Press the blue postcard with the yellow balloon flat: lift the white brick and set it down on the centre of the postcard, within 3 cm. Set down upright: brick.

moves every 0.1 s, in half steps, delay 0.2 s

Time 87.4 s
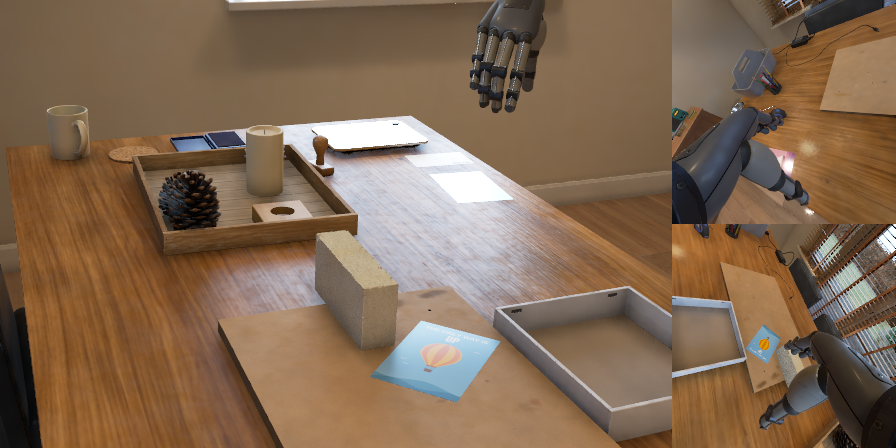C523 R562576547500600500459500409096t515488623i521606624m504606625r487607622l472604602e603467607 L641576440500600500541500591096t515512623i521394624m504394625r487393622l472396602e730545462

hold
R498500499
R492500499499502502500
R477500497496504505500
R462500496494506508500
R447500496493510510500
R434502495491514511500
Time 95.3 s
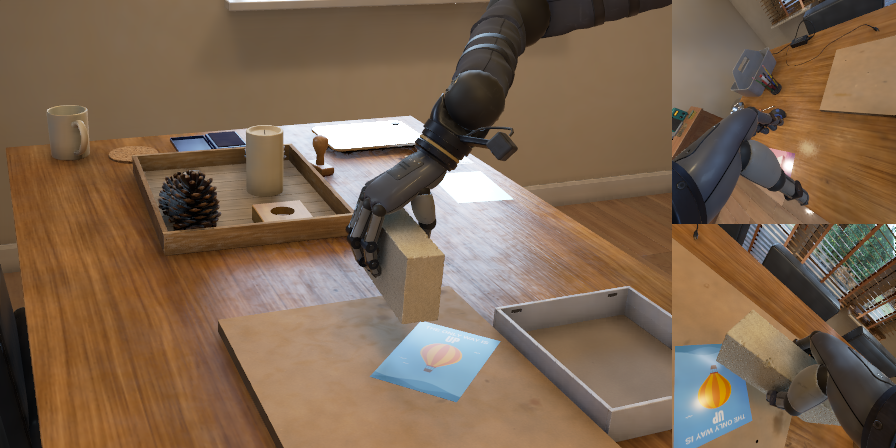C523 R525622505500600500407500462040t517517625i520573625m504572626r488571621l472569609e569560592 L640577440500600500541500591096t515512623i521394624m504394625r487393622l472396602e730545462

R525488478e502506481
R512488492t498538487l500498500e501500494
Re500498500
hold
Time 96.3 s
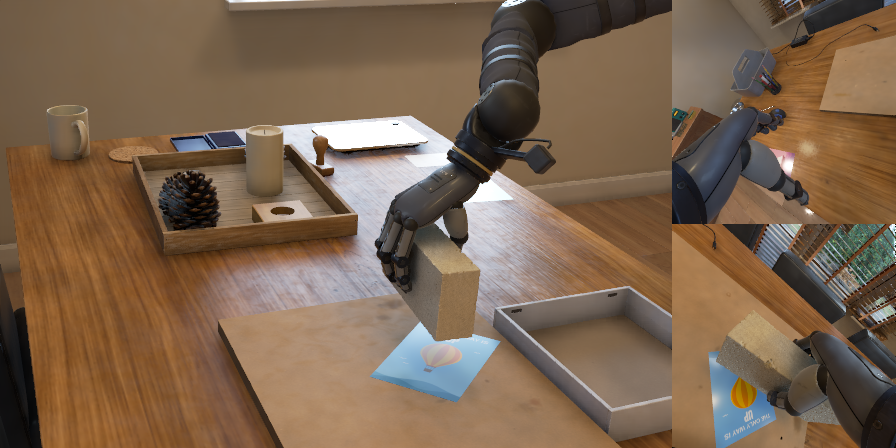C523 R530622499500600500407500462040t516517625i520573625m503572626r487571621l472570610e570563588 L640577440500600500541500591096t515512623i521394624m504394625r487393622l472396602e730545462

R504486500
Rt498538487m501489496
hold
R505490498
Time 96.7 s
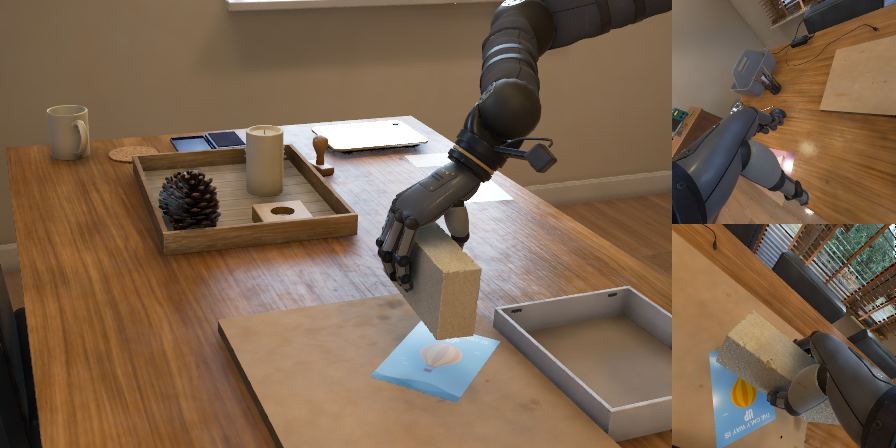C523 R531622499500600500407500462040t516517625i520573625m504572626r487571621l472570610e570563588 L640577440500600500541500591096t515512623i521394624m504394625r487393622l472396602e730545462

R515498491
R523508484
R523528482
R517540486
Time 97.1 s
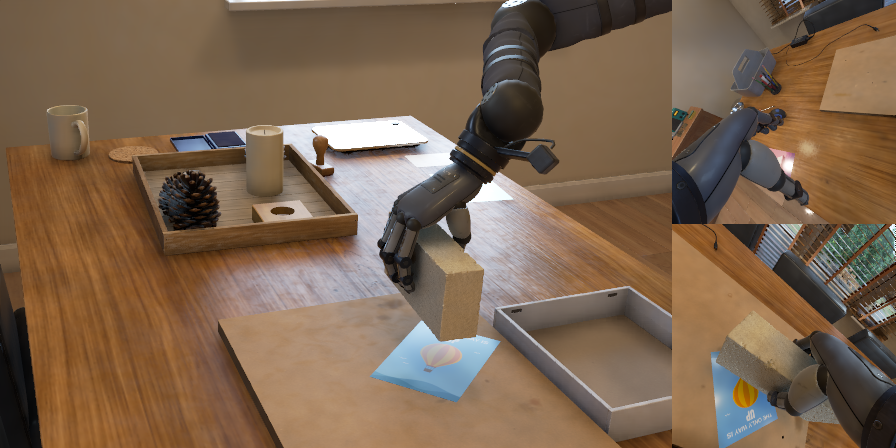C523 R532623498500600500407500462040t516517625i520573625m504572626r487571621l472570610e571564586 L640577440500600500541500591096t515512623i521394624m504394625r487393622l472396602e730545462

R512544492
R505538498t497538487
R504530502e504510491
R504520500e502506495
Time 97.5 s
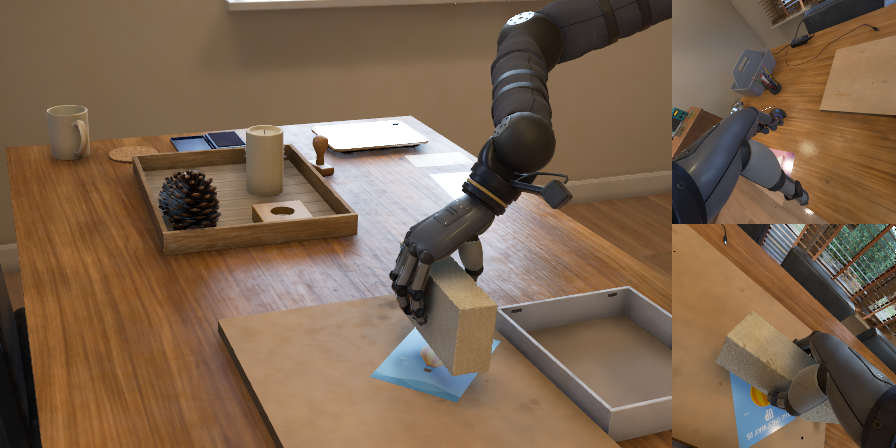C523 R535633495500600500407500462040t516517625i520573625m504572626r487571621l472570610e573569583 L640577440500600500541500591096t515512623i521394624m504394625r487393622l472396602e730545462

R503508499e502504496
R504500502e501502498
R503494503
hold
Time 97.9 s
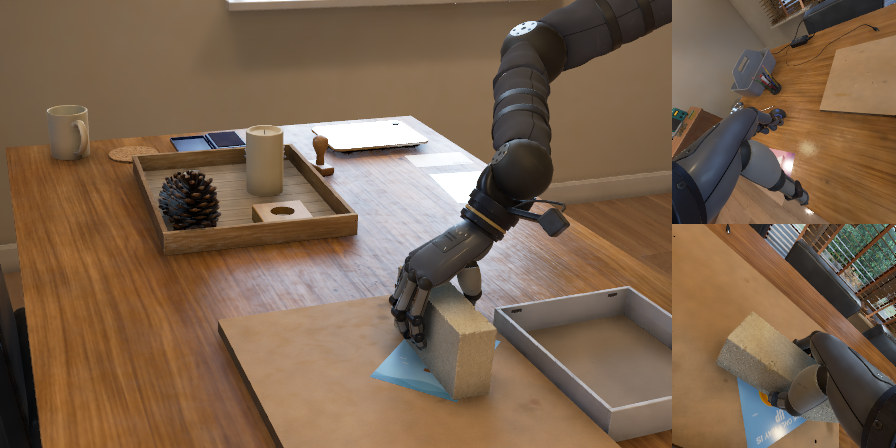C523 R535639494500600500407500462040t514517624i520573625m504572626r487572622l472571610e574571582 L640577440500600500541500591096t515512623i521394624m504394625r487393622l472396602e730545462

hold
R502502501t499534491i500482496m501490497l501498499
Rt499516497i500492499m500495499r500498500l500499500
Rt501500500i500501500m500501500r500501500l500501500
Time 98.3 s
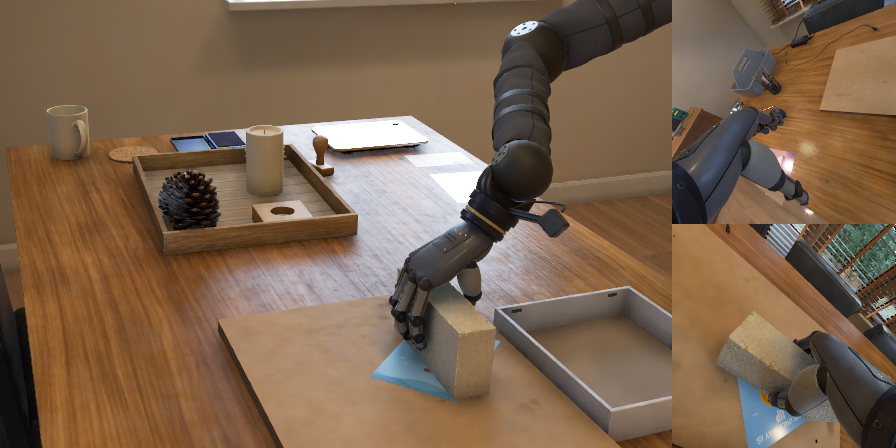C523 R535639495500600500407500462040t514517624i520573625m504572626r487572622l472571610e574571582 L640577440500600500541500591096t515512623i521394624m504394625r487393622l472396602e730545462

Rt500499500i500502500m500502500r500502500l500502500
Rt500498500i500503500m500503500r500504500l500504500
Rt500498499i500504500m500504500r500505500l500505500
Rt501493500i500509500m500509500r500509500l500511500
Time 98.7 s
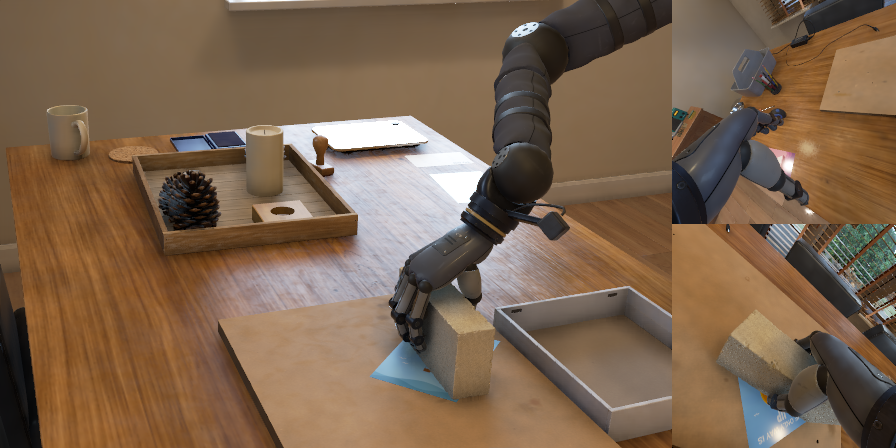C523 R535639495500600500407500462045t514513625i520574625m504574626r487573622l472572609e574571582 L641576440500600500541500591096t515512623i521394624m504394625r487393622l472396602e730545462

R502502501t501487500i500516500m500516500r500515500l500515499
Rt501489500r500514500l501513499
Rt500495500
Rt500499500m500503500r500504500l500503499
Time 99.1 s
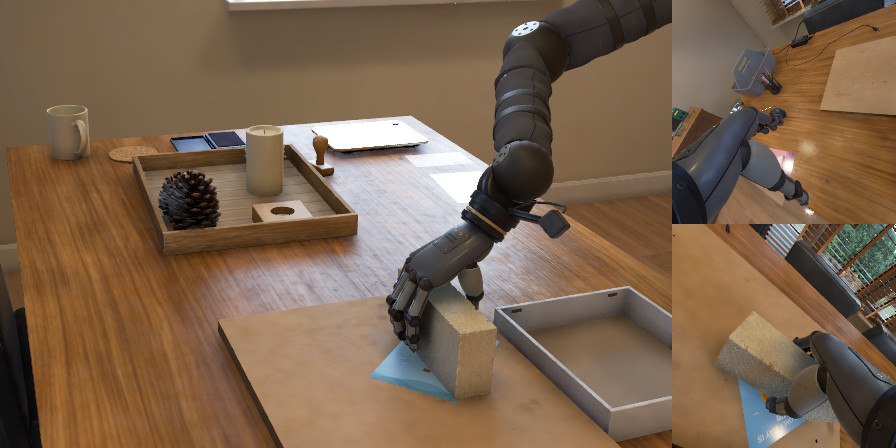C523 R535639495500600500407500462069t515504625i521588626m504587626r487587622l472587609e574571582 L641577440500600500541500591096t515512623i521394624m504394625r487393622l472396602e730545462

R499486502t500491500i500509500m500510500r500510500l499509496
R499466502t500495500i500506500m500503499r500503500l499505498
R499444502t500493499i500508499m500508499r500508500l499509496
R499426502t500493498i500507498m500509499r500509500l499509495
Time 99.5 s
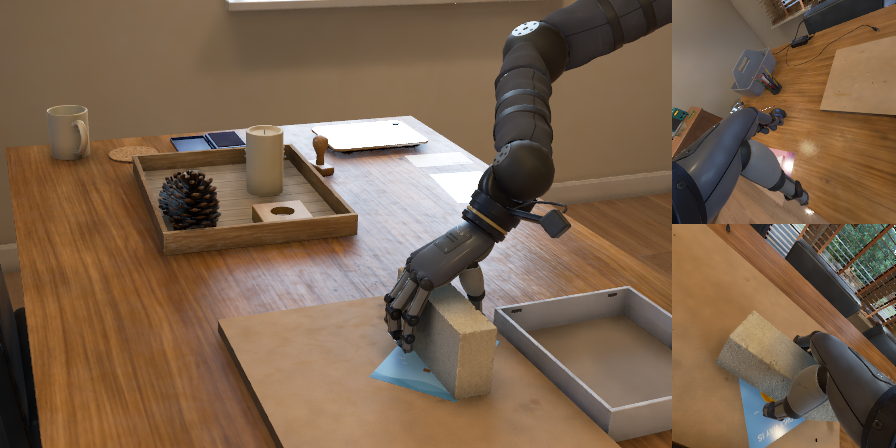C523 R536637495500600500407500462087t515495625i521598626m504597626r487598622l473594607e573570582 L641576440500600500541500591096t515512623i521394624m504394625r487393622l472396602e730545462

R501412503m500509500l500507496
R503404503l500505497
R516408507e485460515
R534422513l499504498
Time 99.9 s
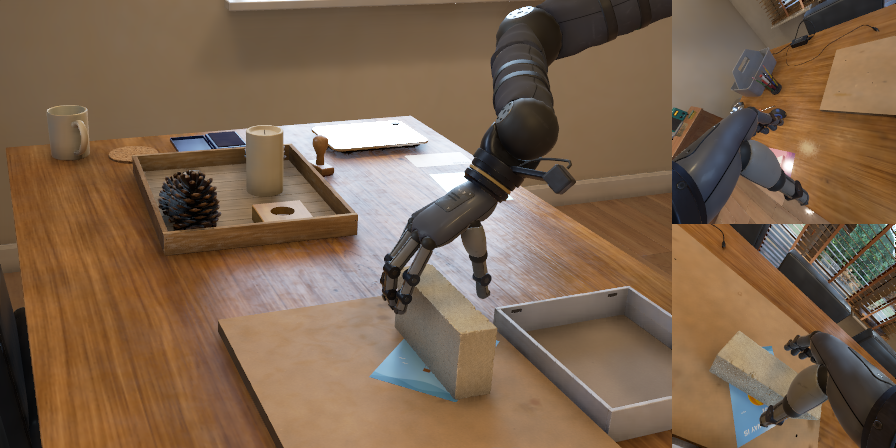C523 R536621495500600500407500462096t515489623i521605624m504606625r487606622l473600604e570563585 L641576440500600500541500591096t515512623i521394624m504394625r487393622l472396602e730545462

R541444516
R537464514
R525484509
R510496502
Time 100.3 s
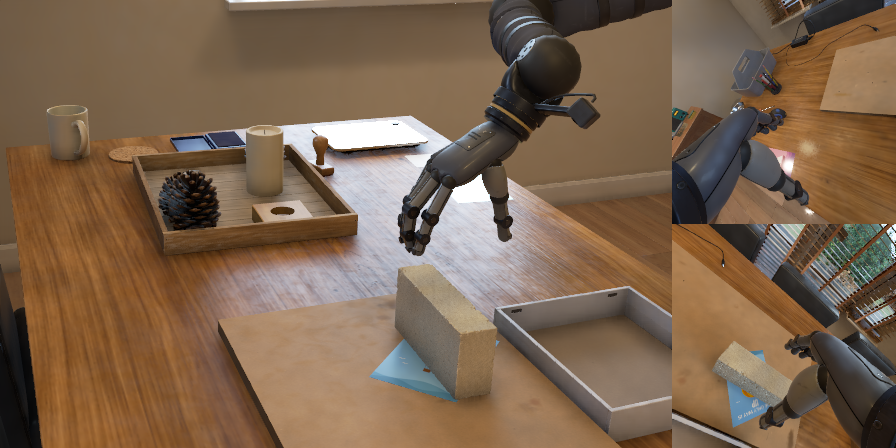C523 R542606498500600500407499462096t515488623i521606624m504606625r487607622l472604602e569558589 L641576440500600500541500591096t515512623i521394624m504394625r487393622l472396602e730545462

R503500499
hold
hold
hold
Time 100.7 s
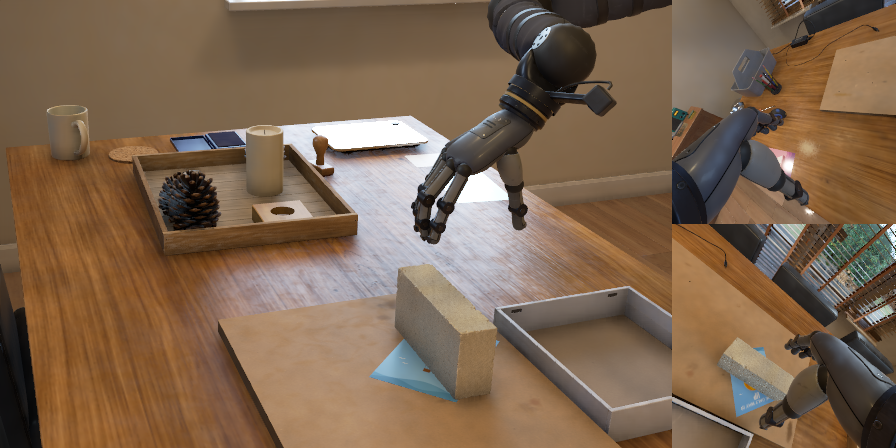C523 R544605499500600500407500462096t515488623i521606624m504606625r487607622l472604602e568558590 L641576440500600500541500591096t515512623i521394624m504394625r487393622l472396602e730545462

R500500500
R498502499
hold
hold
R500500500
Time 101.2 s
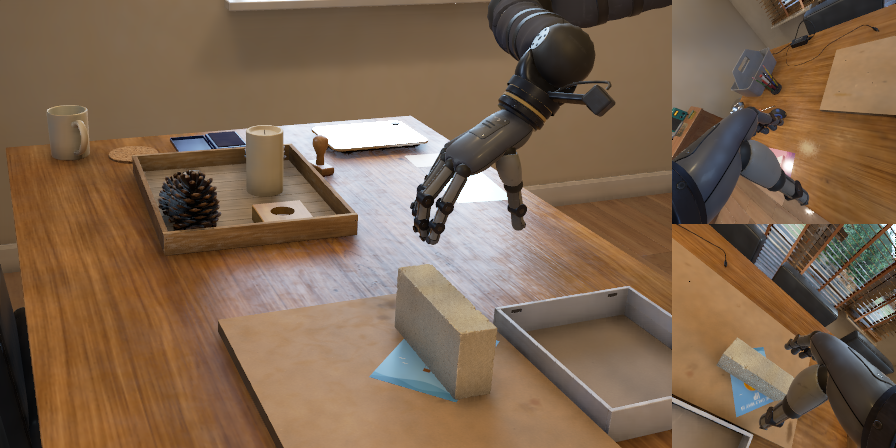C523 R544605499500600500407500462096t515488623i521606624m504606625r487607622l472604602e569558590 L641576440500600500541500591096t515512623i521394624m504394625r487393622l472396602e730545462

hold
hold
hold
hold
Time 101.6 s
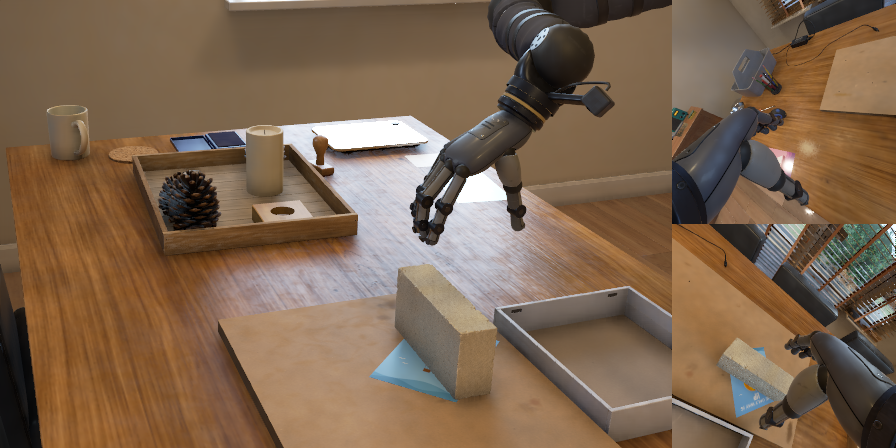C523 R544605499500600500407500462096t515488623i521606624m504606625r487607622l472604602e569558590 L641576440500600500541500591096t515512623i521394624m504394625r487393622l472396602e730545462

hold
hold
hold
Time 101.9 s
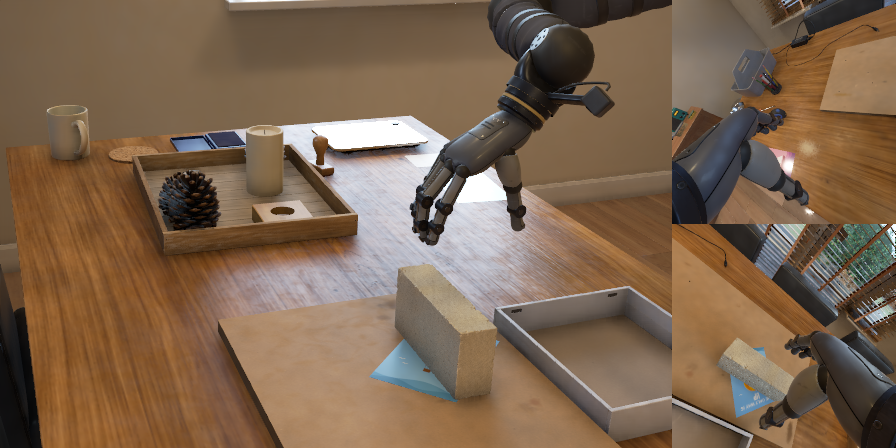C523 R544605499500600500407500462096t515488623i521606624m504606625r487607622l472604602e569558590 L641576440500600500541500591096t515512623i521394624m504394625r487393622l472396602e730545462

hold
hold
hold
hold
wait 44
done
